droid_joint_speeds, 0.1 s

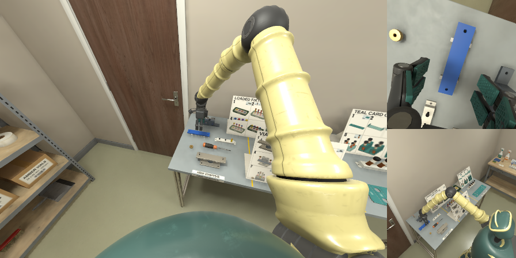R joints 124 11 10 89 -24 -38 -47, 828 -248 109, 0 0 -100, 88 -47 0, 80. Torso joints 775. Camera 131 -21 749, 71 -18 -68, -24 -97 0

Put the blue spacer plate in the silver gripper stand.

[-0.17, 0.00, -0.03, -0.06, -0.03, 0.15, 0.00, 0.50, 0.001]
